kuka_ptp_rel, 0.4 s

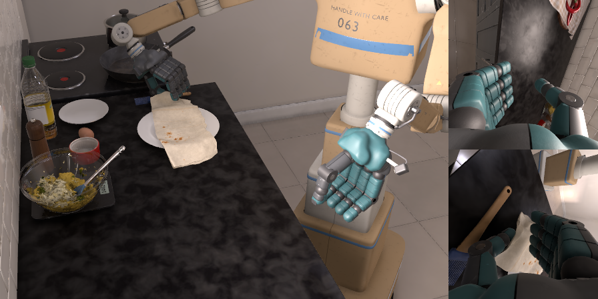R joints 1 68 52 104 -108 -127, 280 -595 55, -9 70 -71, -1 71 70, 30, tips 0 -29 181, 43 26 184, 14 26 184, -14 26 184, -43 26 184. L joints 42 11 85 26 -88 167, 720 126 180, 54 -31 -78, 68 -39 62, 50, tips 0 40 181, 43 -36 184, 14 -36 184, -14 -36 184, -43 -36 184. Torso joints 620. Camera 1681 374 981, -72 -40 -57, -48 88 0

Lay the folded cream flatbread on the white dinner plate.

R: PTP_REL {A1 2.36, A2 0.67, A3 -5.85, A4 -2.06, A5 -2.78, A6 -4.06}
R: GRIP(29.6)
L: GRIP(51.0)
